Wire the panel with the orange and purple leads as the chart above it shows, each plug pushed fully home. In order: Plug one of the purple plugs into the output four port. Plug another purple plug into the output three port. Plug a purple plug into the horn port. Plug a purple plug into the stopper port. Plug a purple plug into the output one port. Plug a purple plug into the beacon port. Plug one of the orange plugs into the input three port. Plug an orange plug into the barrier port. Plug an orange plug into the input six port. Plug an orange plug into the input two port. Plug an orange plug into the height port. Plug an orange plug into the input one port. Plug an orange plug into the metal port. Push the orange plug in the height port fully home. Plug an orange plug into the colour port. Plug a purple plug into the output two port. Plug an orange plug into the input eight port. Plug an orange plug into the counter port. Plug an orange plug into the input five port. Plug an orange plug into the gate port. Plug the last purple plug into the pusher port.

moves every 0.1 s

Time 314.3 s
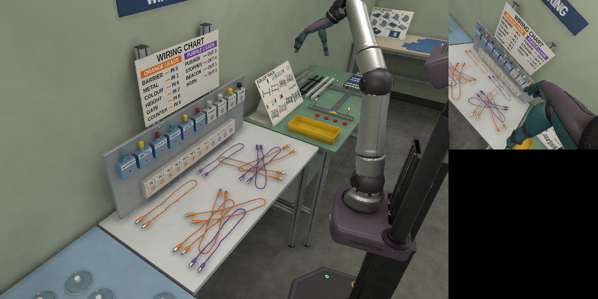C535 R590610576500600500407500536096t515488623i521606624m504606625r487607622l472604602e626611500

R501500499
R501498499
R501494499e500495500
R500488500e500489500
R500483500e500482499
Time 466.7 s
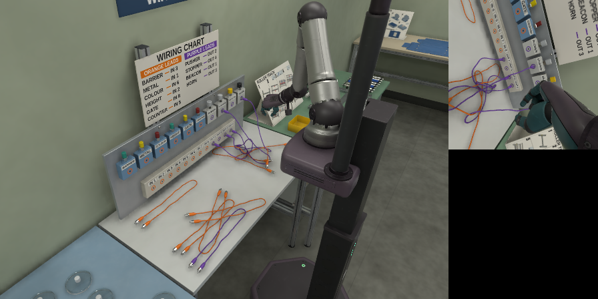C535 R557701611501588548401493514010t515529624i515564625m507544574r490540566l479539560e582573558

R499504503503457502500
R498505505501457502500
R497507506499457502500
R495510507499457501500
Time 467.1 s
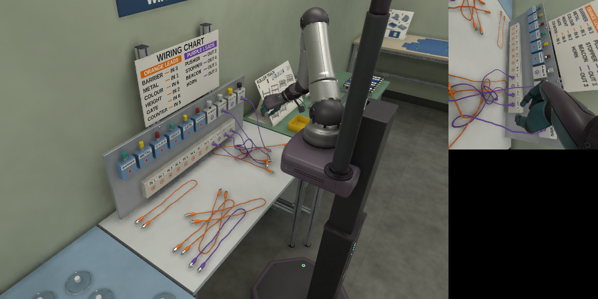C535 R555703613475586545407491463010t515529624i515564625m507544574r490540566l479539560e585580566

R494512508498457501500
R490516510498458501500
R485521511497461501500
R480526511497469501500
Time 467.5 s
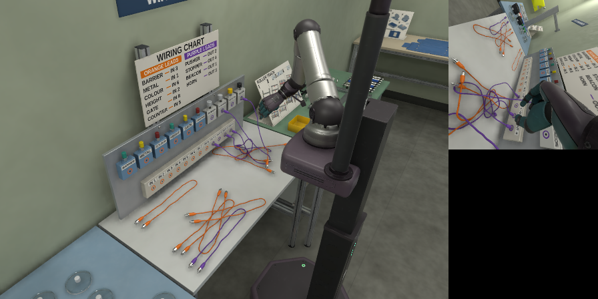C535 R551708615456586525436489424010t515529624i515564625m507544574r490540566l479539560e582594576

R477530511497481501500
R476532510497492501500
R475534509496498501500
R475535509496500501500
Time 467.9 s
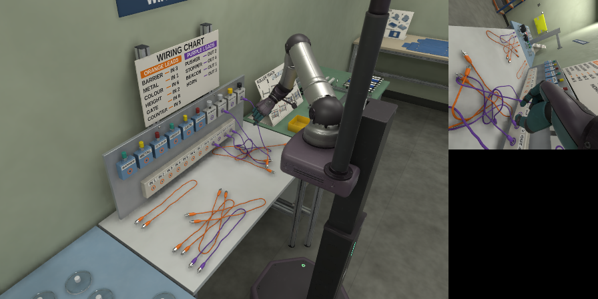C535 R543719619451586513450485415010t515529624i515564625m507544574r490540566l479539560e577609582

R475535509497501502500
R476535508497501502500
R477534507497502501500
R478532507497501501500
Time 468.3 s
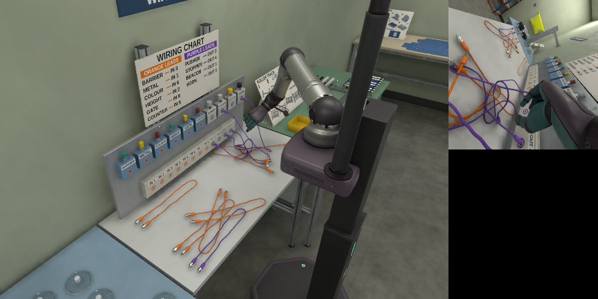C535 R534731622450586509450480416010t515529624i515564625m507544574r490540566l479539560e574624586

R481527506498501501500
R486519504
hold
R498503500500501500500
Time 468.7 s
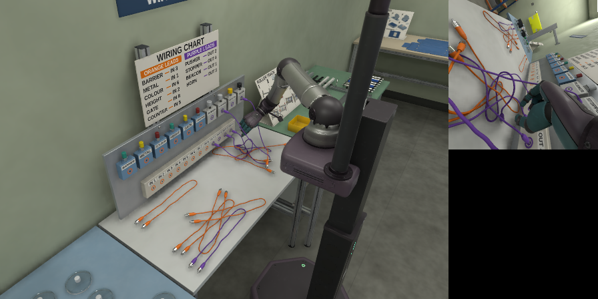C535 R529739624450586507450478417010t515529624i515564625m507544574r490540566l479539560e572634587

R500500499
hold
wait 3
R500498499
R499498499
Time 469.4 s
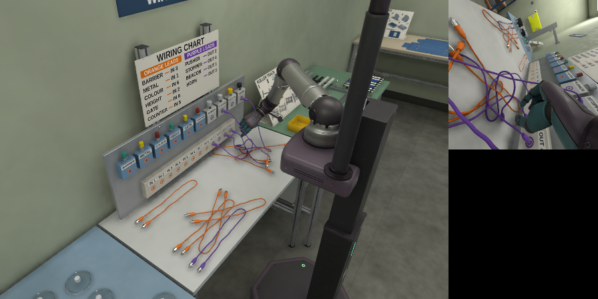C535 R529739624450586508449478417010t515529624i515564625m507544574r490540566l479539560e572634587

hold
hold
hold
R495500499504500498500
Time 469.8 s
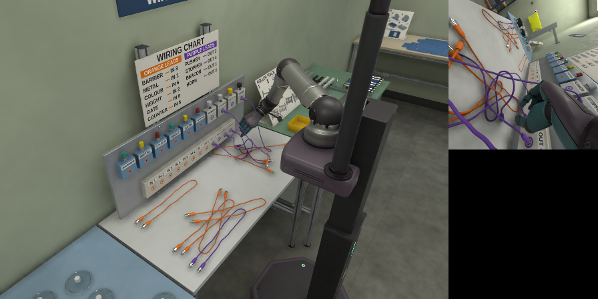C535 R528739624450586508449478417010t515529624i515564625m507544574r490540566l479539560e571634587

R489502501509500495500e490486496
R482504502513499492500
R480506504515500491500
R484511503512500492500
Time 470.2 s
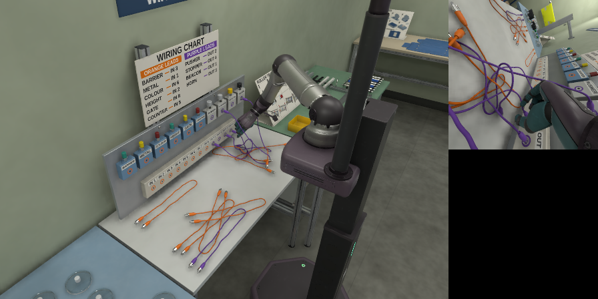C535 R523741626457588520448494415010t515529624i515564625m507544574r490540566l479539560e567629585

R491516501508500495500
R497519500
R501520499
R502519499
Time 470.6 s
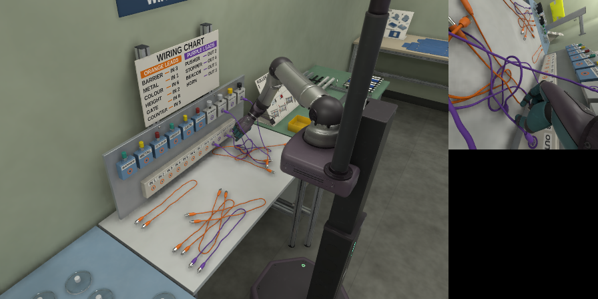C535 R521748626460588524448500414010t515529624i515564625m507544574r490540566l479539560e563632584

R503518498
R503518498
R503517498
R503516497t501500500
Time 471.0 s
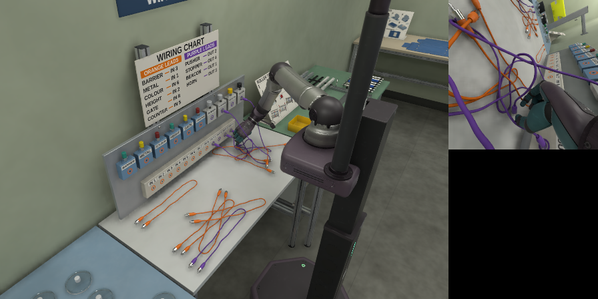C535 R522754626460588524448500414009t514529624i515564625m507544574r490540566l479539560e564637585

R504513498
R503509498
hold
hold
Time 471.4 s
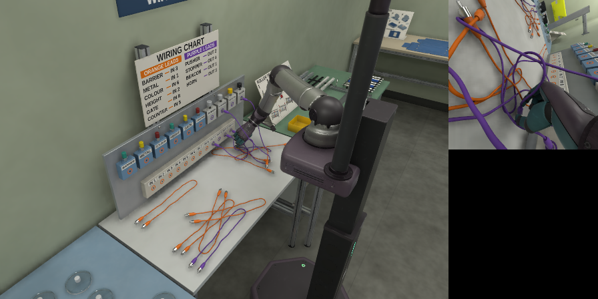C535 R523757626460588524448500415009t515530624i515564625m507544574r490540566l479539560e564641585

R501500499r501500501
hold
Rt501499500
hold
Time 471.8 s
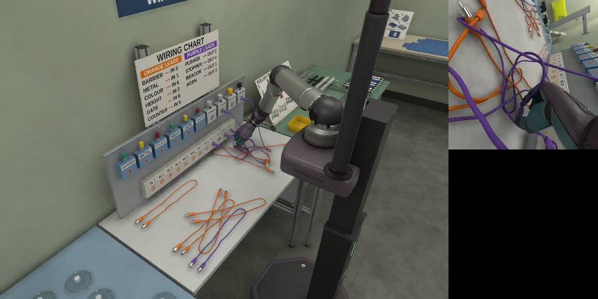C535 R523757626460588524448500414010t515529624i515564625m507544574r491540567l479539560e564641585

Rt500505500i500496500
Rt500505500r499500499
Rt500505500i500496500
Rt500504500i500496500
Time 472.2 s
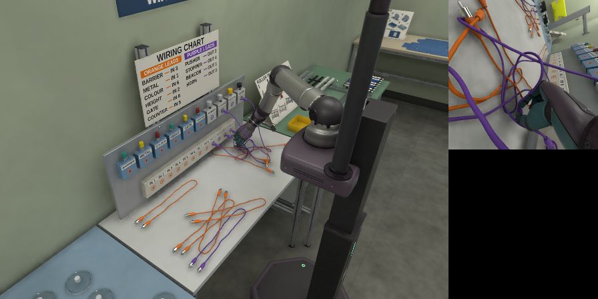C535 R523757626460588524448500415004t515534625i515561625m507544574r490540566l479539560e564641585

Rt500501500i500499500
Rt501510497i502490497m500500499r500500499l500500499
Rt502519493i503481493m500500497r500500497l500500497
Rt502524491i504477491
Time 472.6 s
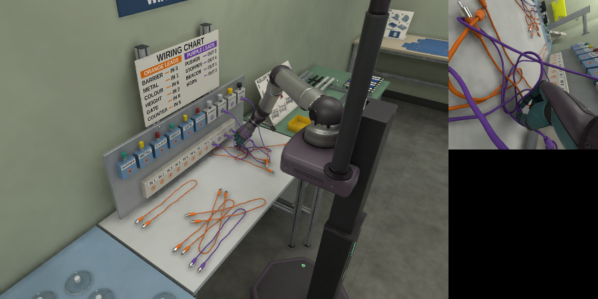C535 R523757626460588524448500415001t515536624i516559625m507544572r490540564l479539558e564641585

Ri504478491m500500497r500500497l501500497
Rm500500497r500500497l501501498
Rt503524490i504477489m500500497l501501498
Rt503521492i503479491l500500499
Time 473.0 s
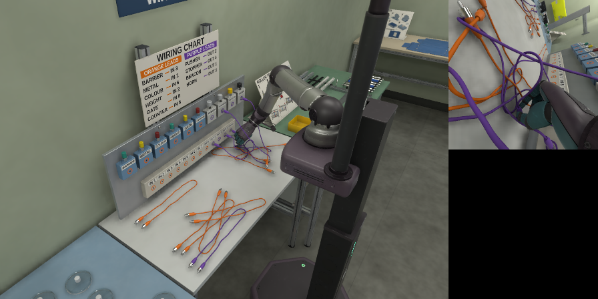C535 R523757626460588524448500415000t515536624i516558625m507544569r490540561l479540555e564641585

Rt501510496i501489496m500500502r500500502l501500501
Rt500498499i497501499m500500505l500500503
Rt501488502i491512502m500500506l500500503
Ri496512502r500500502l500500503
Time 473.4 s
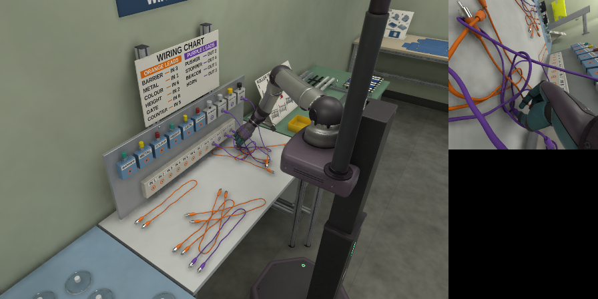C535 R523757626460588524448500415003t514534623i516560625m507544574r490540563l479540558e564641585

Rt501491502r500500502l500500502
Rt501495501r500500502
Rl500499501
R500500499t501498500r500500501
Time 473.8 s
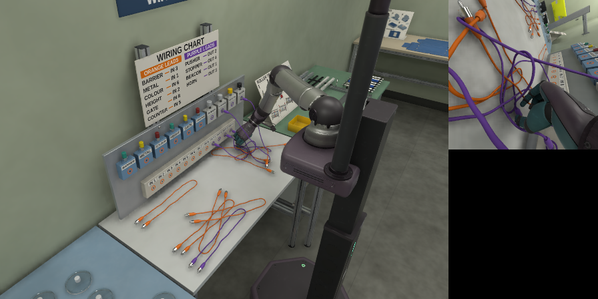C535 R523757626460588524448500415010t515528625i515564625m507544575r490540565l478539560e564641585

R500502500
R499503500t501499500
R499504500t501500500
hold
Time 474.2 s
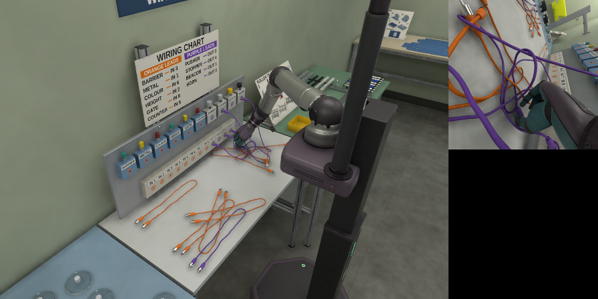C535 R523758626460588524448500414011t515528624i515564625m507544575r490540566l478539560e564642585

Rt501501500
hold
Rt501501500
hold
hold
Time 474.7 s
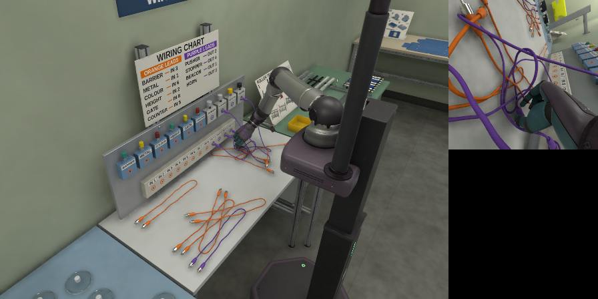C535 R523759626460588524448500415010t515529624i515564625m507544575r490540566l478539560e564643585

Rt500505500i500496500
hold
Ri500496500
Rt500504500i501496500
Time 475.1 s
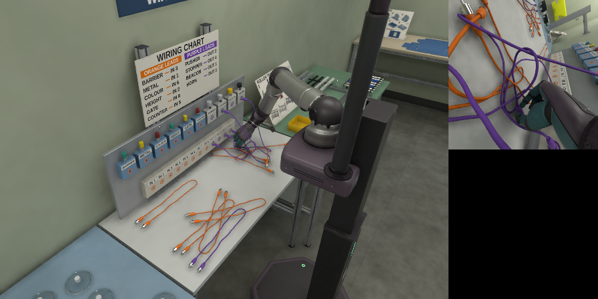C535 R523759626460588524448500415004t515533624i515561625m507544575r490540566l478539560e564643585

Rt500505499i501495499m500500499
Rt501513496i502487496m500500497r500501498l501501498
Rt502520493i503481493r500500497
Ri503481493m500500497l501500497
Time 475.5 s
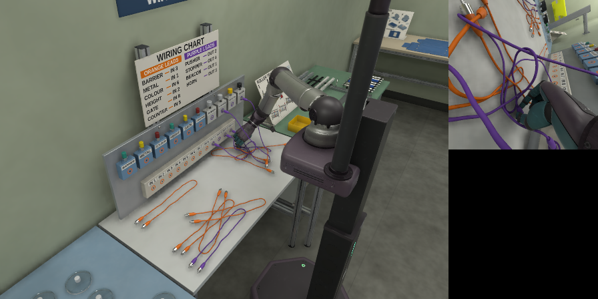C535 R523759626460588524448500415001t515535624i516559625m507544572r490540564l479540558e564643585

Rt502520493m500500497r500500497l501500497
Ri503481492m500500497r500500497
Rt502521492i504480492m500500497r500500497l500500498
Rm500500497r500500497l500500498
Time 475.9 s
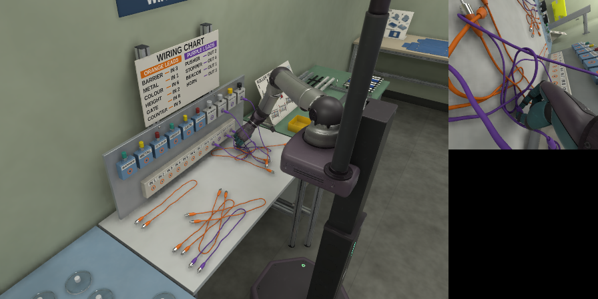C535 R523759626460588524448500415001t515535624i516558625m507544569r490540561l479540555e564643585

Rt503522491i504479491m500500497l500500498
Ri500478490m500500497r500501497l500501498
R501500499t504522492m500500497l500501498
Rm500500497
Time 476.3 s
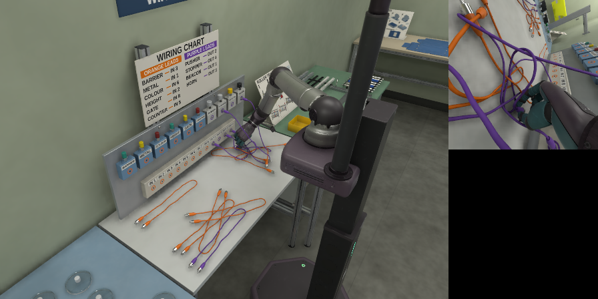C535 R523758626460588524448500415000t511538623i524557626m507544565r490540558l479540553e564642585

Rt506521492m500501498r499501499l500501498
R500500499t508522491i497476489
Ri496476488
R500499499t510516494i498479490m500500501r500501501l500500501
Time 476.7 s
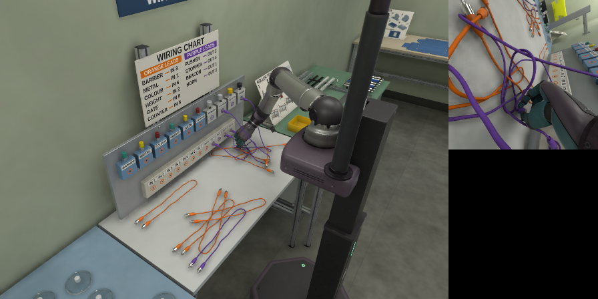C535 R523759626460588524448500415000t506540622i518558626m507545563r490541557l478541551e564643585

R500497499t510503499i500493497m500499505r500500502l500500503
R501495499t508490501i498505499m500498508r500499505l501498507
R501494499t508489501i498510500m499500506r500499508l500498504
R500494499t505490501i497510500m499500506l500499503
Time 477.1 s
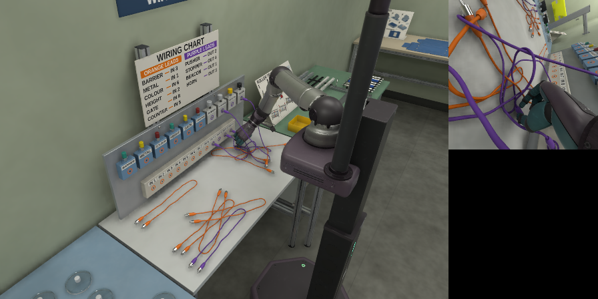C535 R523758626460588524448500415005t513532623i517562625m507543570r490540562l478540556e564642585

R500494499t503491501i498506501m500499503r500500504l500500502
Ri499501500m500500503
R500497499l501500502
Rt501498500
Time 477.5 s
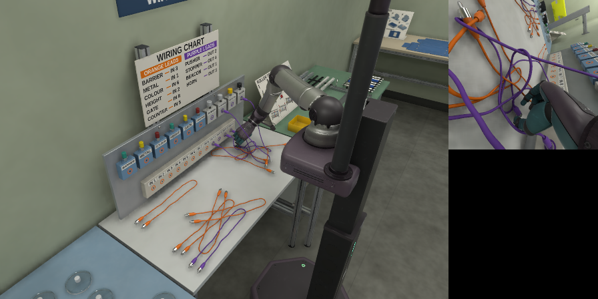C535 R523756626460588524448500415016t516524624i515567625m506543574r490540566l478539558e564640585

Rt500499500
hold
Rt499501500r500500501
hold
Rt499502500
hold
Rt499501500
Rt499501500
hold
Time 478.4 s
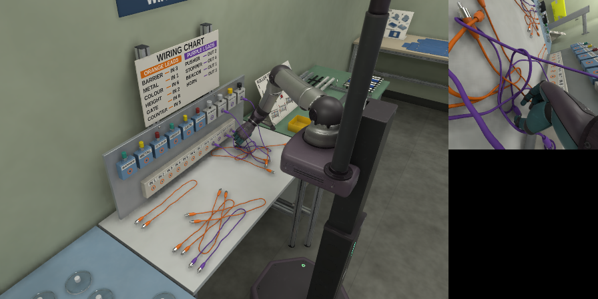C535 R522756626460588524448500415014t516527624i515567625m506544574r490540567l479539559e564640585

Rr500500499
R501500499500500501500
R502502500501499506500t500506499i501494499m500500499
R503505500501499511500t499500500i500499500m500500501
R503509500501498512500t500508498i501493498m500500499r500500499l500500499
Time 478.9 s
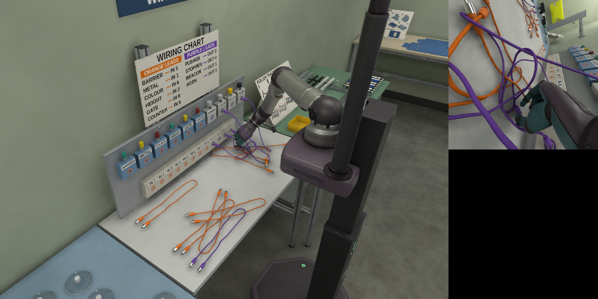C535 R523757626453585524449496414009t515530624i516564625m506544574r490540566l479539559e566643586

R503511500501499511500t500499500i500501500m500500501r500500501l500499500
R502509500t501505499i501495499m500500499r500500499l500500499
Rt501509498i501491498m500500497r500500497l501500497
Rt501511497i501488497r500500497
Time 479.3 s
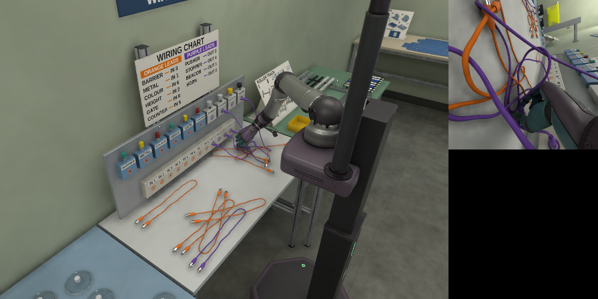C535 R523760627447581525450493414003t515534623i516560624m506544572r490540564l479539557e570649586

Rt500494502i499505502m500500502r500500501l500500502
Rt500493502i499507502m500500502l500500502
Rt500492502m500500502
Rt501494501i499503500m500500501r500500501l500500501
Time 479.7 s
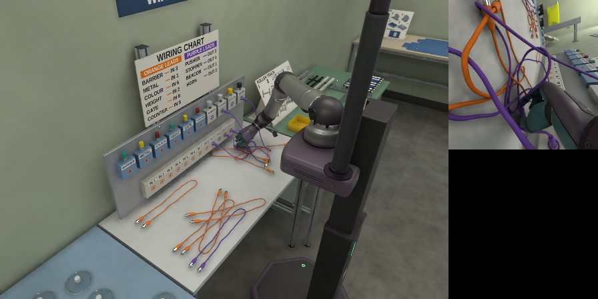C535 R523760627447581525450493414011t514529625i515566626m506544573r490540566l479539559e570649586

Rt501499501i500497500
Rt501506500i500493500
Rt501507500
Rt501508499i501493499
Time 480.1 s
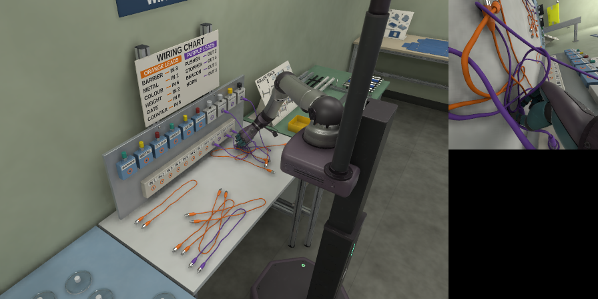C535 R523760627447581525450493414004t514533625i515560626m506543574r490540566l478539559e570649586

Rt501507499i501493499
Rt502508497i502491497m500500499
Rt503517494i503482493m500500497r500500497l501500498
Ri503483494
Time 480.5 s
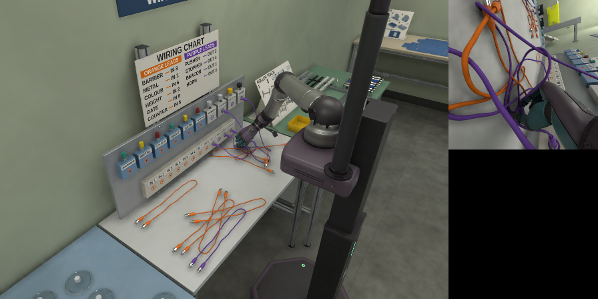C535 R523760627447581525450493414002t514534624i516558625m506544572r490540565l479539558e570649586

Rt502514496i502486496m500500497r500500497l501501497
Rm500500497r500500497l501501497
Rm500500497r500500497
Ri502486495m500500497r500500497l500500498
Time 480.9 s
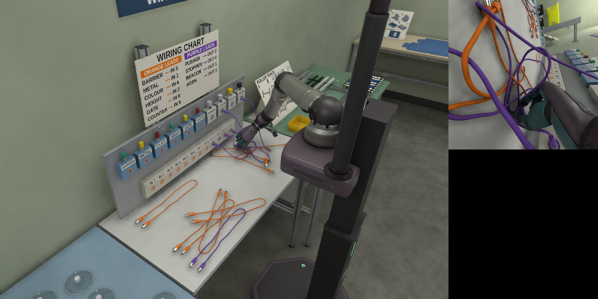C535 R523760627447581525450493414002t513534624i516558626m507544569r490540561l479540555e570649586

Rm500500497r500500497l500500498
hold
Rm500500497r500501497l500501498
R500497499t503515496i502485495m500500497l500501498
R500490498t503516495i502485494e503491502
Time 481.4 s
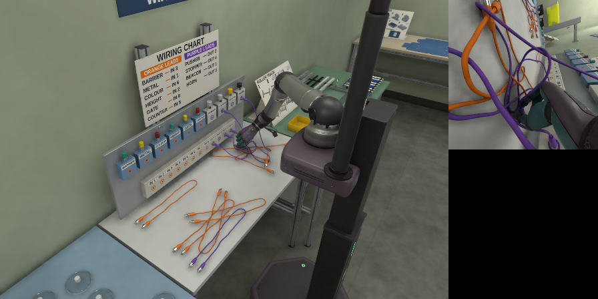C535 R523760627447581525450493414002t513534625i516557626m507544565r490541558l479541552e570649586

R501481498m500501498r500501499l500501499
R501474499i503484494
R502471499499500501500
R503468498498500502500r499501499
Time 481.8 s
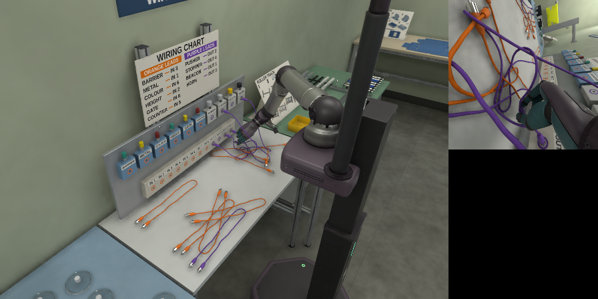C535 R523753626446581525450493414002t514534625i516558626m507545563r490541557l478542551e571641587

R506465497496501502500
R509462497495502503500
R512461497495503504500
R515458497496503505500
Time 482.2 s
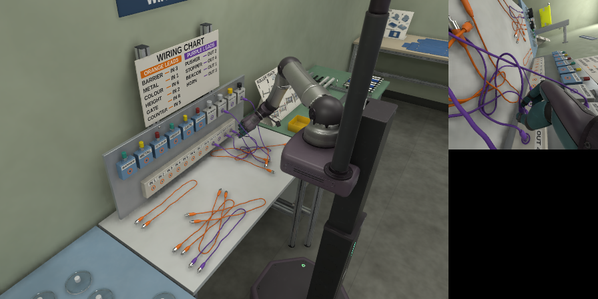C535 R525741626444580522449487415002t514534625i517558626m507545563r490542556l478542551e573631587

R517456496498504506500e520464498
R518454496499505506500
R519454497500506506500
R518453499501506506500
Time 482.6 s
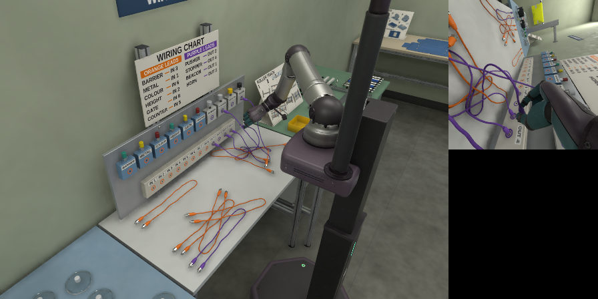C535 R531725625440577524445482419002t514534625i517558626m507545563r490542556l478542551e580618586

R516453503501506506500
R509454508501505505500
R500458512501504504500
R490467517
